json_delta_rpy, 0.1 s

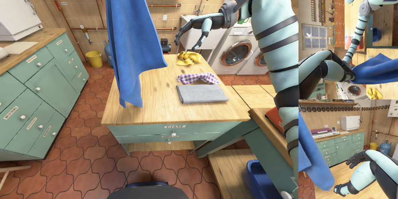R 566 -145 1109, -45 58 -68, 78 62 1, 55, tips 12 5 104, 18 73 105, 3 73 105. L 477 39 1316, 52 -26 -82, 45 89 0, 0, tips 11 -35 105, 15 -36 103, 5 -39 106. Base. Head -3 34. Camera 222 -5 1241, 64 -4 -77, -5 -100 1

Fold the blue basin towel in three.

{"right": {"position": {"x": -0.2, "y": 1.0, "z": 0.1}, "rotation": {"roll": -0.5, "pitch": -0.6, "yaw": -2.1}, "grip": 0.69}, "left": {"position": {"x": 3.4, "y": 0.4, "z": -0.6}, "rotation": {"roll": -0.2, "pitch": 0.3, "yaw": 1.1}}}
